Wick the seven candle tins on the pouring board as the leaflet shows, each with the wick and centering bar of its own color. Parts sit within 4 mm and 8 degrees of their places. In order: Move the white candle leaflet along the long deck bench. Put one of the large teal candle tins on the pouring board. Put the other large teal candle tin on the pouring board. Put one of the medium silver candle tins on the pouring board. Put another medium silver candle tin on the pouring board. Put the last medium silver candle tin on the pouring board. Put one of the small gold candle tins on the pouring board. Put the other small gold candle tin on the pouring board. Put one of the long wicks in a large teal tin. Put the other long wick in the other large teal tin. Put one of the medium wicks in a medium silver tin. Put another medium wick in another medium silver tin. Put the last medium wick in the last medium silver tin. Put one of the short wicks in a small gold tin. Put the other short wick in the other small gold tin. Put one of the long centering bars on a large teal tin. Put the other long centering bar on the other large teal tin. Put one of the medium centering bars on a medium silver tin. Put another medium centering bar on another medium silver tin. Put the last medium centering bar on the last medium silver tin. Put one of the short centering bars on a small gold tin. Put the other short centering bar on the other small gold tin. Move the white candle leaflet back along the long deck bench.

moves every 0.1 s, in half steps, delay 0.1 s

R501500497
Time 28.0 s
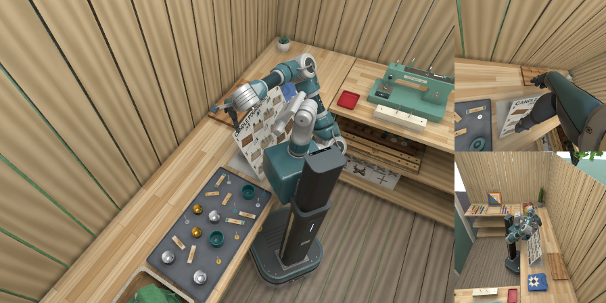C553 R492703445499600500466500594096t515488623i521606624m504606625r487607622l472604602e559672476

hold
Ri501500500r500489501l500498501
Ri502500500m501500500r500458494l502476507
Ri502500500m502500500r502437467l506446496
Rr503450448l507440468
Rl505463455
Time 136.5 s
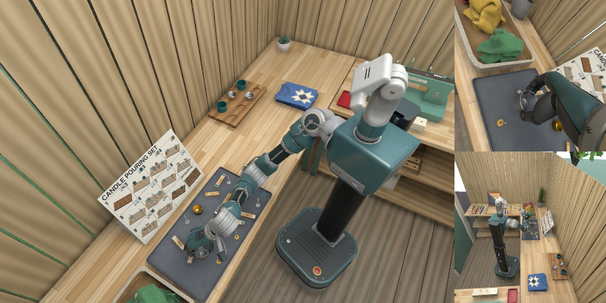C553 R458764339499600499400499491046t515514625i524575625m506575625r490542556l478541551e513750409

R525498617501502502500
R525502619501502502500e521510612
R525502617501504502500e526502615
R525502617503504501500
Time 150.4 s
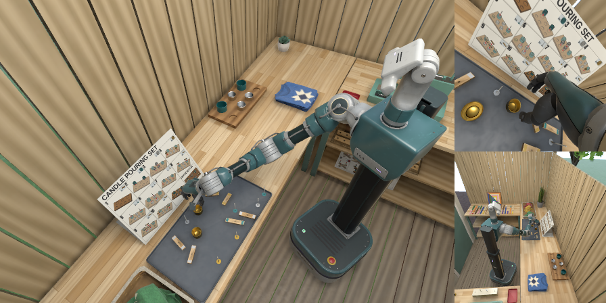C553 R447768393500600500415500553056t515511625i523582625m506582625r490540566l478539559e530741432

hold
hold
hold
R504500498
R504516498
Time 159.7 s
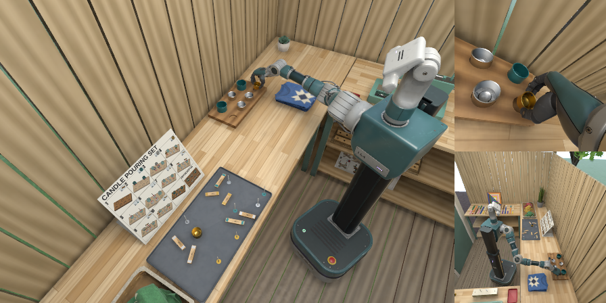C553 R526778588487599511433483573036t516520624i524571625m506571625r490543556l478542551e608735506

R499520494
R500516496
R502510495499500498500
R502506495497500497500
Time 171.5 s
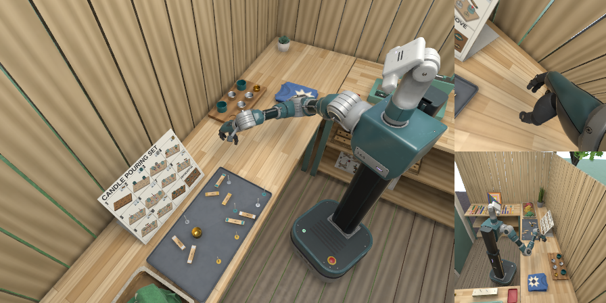C553 R484769471506600507418501557055t515512625i524582625m506582625r490540566l479539560e571742497

R464492387496492502500
R464494387497492503500
R464494389497492503500
R466494388495492503500
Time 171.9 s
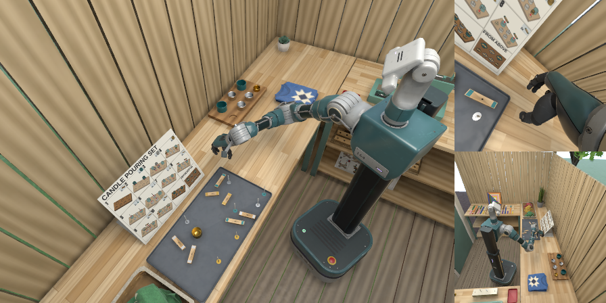C553 R476768449504600505415501553055t515512625i524582625m506582625r490540566l479539560e556743486

R466492388495492503500
R466492388497492503500
R465492391497492503500
R465494391497494503500
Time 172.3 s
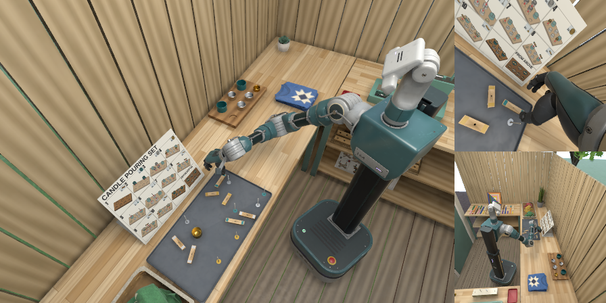C553 R468767427503600503412501548055t515512625i524582625m506582625r490540566l479539560e544746470

R465494391495494504500
R466492388497492503500
R467492390497492503500
R467492390
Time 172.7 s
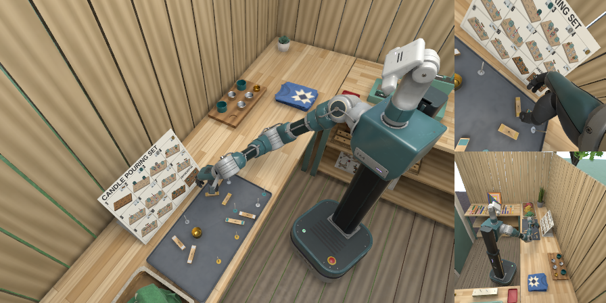C553 R461766404501600501410501544055t515512625i524582625m506582625r490540566l479539560e536746451

R467494390496496502500
R465492391
R468496396
R471498403
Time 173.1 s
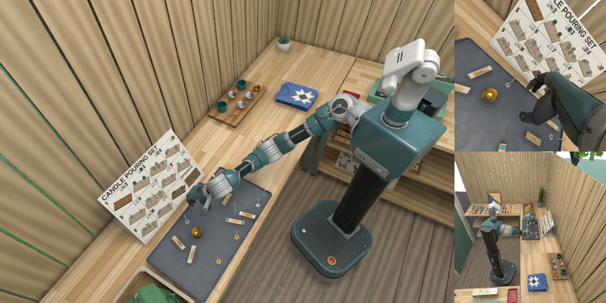C553 R453765382501600500409501542055t515512625i524582625m506582625r490540566l479539560e530741430

R478504424501500502500
R486512451
R494514477
hold
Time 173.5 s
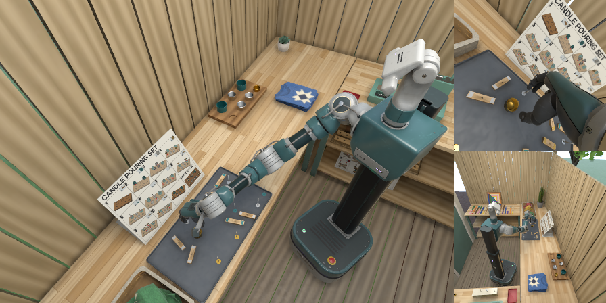C553 R447766366501600500409501542055t515512625i524582625m506582625r490540566l479539560e528734414

hold
hold
hold
hold
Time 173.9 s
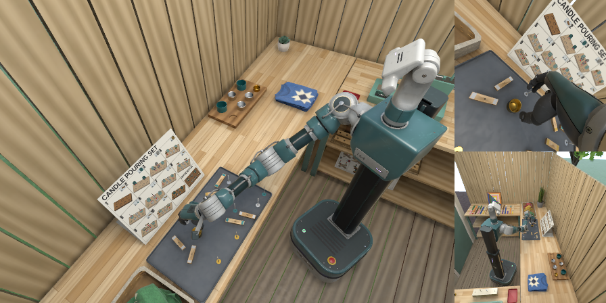C553 R447767365500600500409500542055t515512625i524582625m506582625r490540566l479539560e528734413

R505498502
hold
hold
hold
R503518503
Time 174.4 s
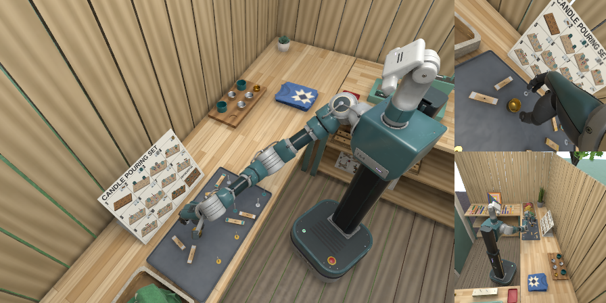C553 R447767366500600500409500542055t515512625i524582625m506582625r490540566l479539560e529734414

R503540503
R505566502
R504574500
R504570500
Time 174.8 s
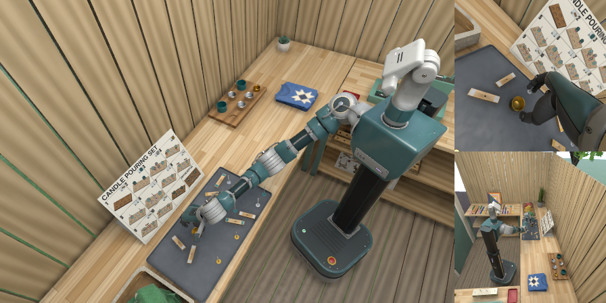C553 R447777366501600500409501542055t515512625i524582625m506582625r490540566l479539560e530736414

R504554498
R504538498
R503526501
R503512501
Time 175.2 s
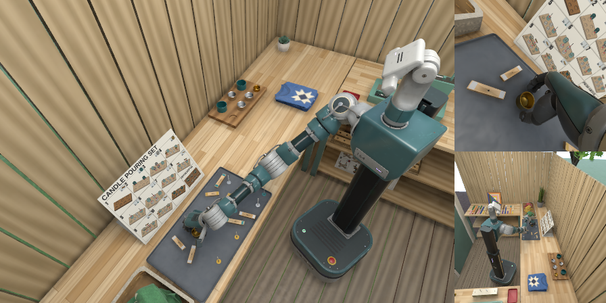C553 R448788366501600500409501541055t515512625i524582625m506582625r490540566l479539560e532738413

hold
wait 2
R503498501t500503500i500497500m500497500
Rt500505500i500495500m500495500
Ri500495500m500495500
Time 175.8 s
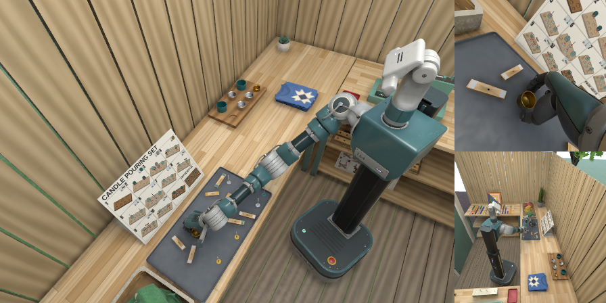C553 R448789366500600500409500541053t515513625i524580625m506581625r490540566l479539560e533739413

Rt500504500i500495500m500495500
Rt500504500i500495500m500495500
Rt500504500i500495500m500495500
Rt500504500i500495500m500495500
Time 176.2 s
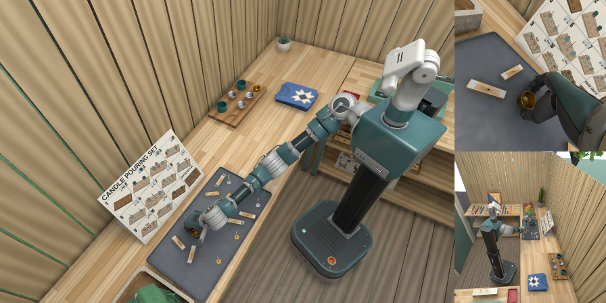C553 R448789366500600500409500541041t515518625i524574625m506574625r490540566l479539560e533739413

Rt500505500i500495500m500495500
R502496499t500501500i499499500m500499500
R502484499t501506499i499498499m500498499l500500499
R504468498t501510498i499496499m500497498r500500497l500500497
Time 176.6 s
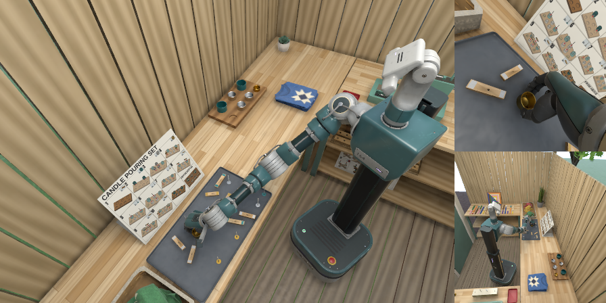C553 R447789366500600500409500542038t515519625i524572626m506571626r490540566l479539559e532739413

R503450501
R503446501t500510498i500494499m500495499r500500497l501500497
R503462501r500500497l501501498
Ri499494499l500501498
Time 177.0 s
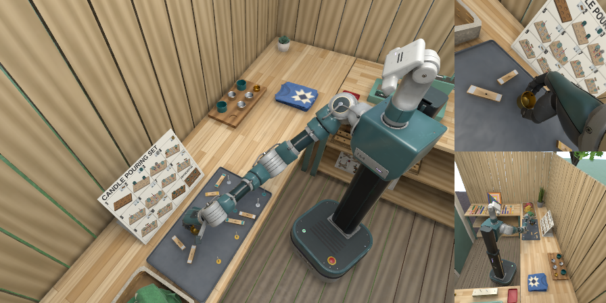C553 R447779366500600500409500542036t515520624i524572625m506571625r491540562l479540556e531738414

Rr500500497l500500498
Rl500500498
Rr499501497l500500498
R506490508
R510478526l500501498
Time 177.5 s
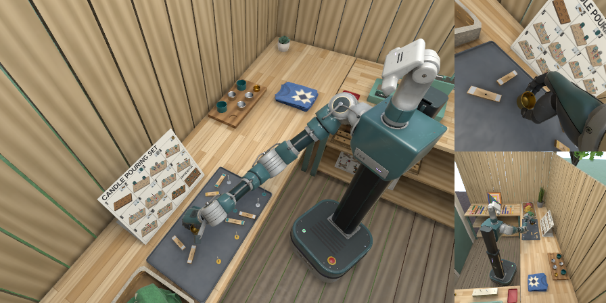C553 R448778366500600500409500541036t515520624i524571625m506571626r490541558l479540553e531738414

R515476557
R522484587499498503500r500501499e506532590
R527494607499496503500
R530498614501494502500
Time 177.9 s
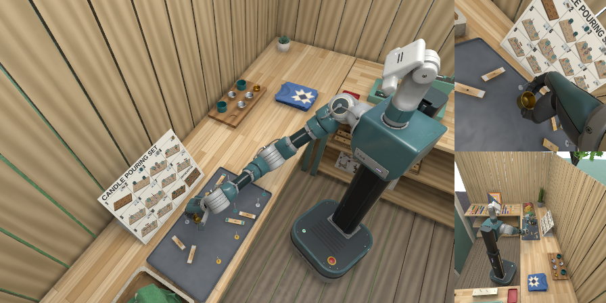C553 R451775379499600500409499541036t515520624i524571625m506571626r490541557l478541551e532742424

R530500614501492502500r500501499
R530500614501490502500
R530500614500490504500
R531500616500492504500
